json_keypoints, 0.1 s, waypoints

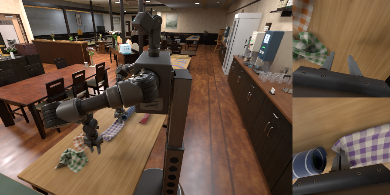R 363 -260 14, 0 0 -100, 27 96 0, 3. L 407 171 88, 0 0 -100, -99 16 0, 42. Base. Camera -1 829 841, 10 -89 -45, -99 -11 0
{"right": {"points": [362.8, -259.9, 133.5, 360.0, -270.6, 13.5, 366.2, -248.6, 13.6]}, "left": {"points": [406.6, 170.9, 207.6, 376.2, 175.7, 87.6, 437.3, 166.0, 87.6]}, "base": [0.0, 0.0, 0.000]}

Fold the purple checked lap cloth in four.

{"right": {"points": [363.2, -259.6, 130.3, 359.3, -271.8, 10.4, 366.3, -247.5, 10.3]}, "left": {"points": [406.4, 171.7, 207.6, 375.8, 176.1, 87.6, 437.1, 167.1, 87.7]}}
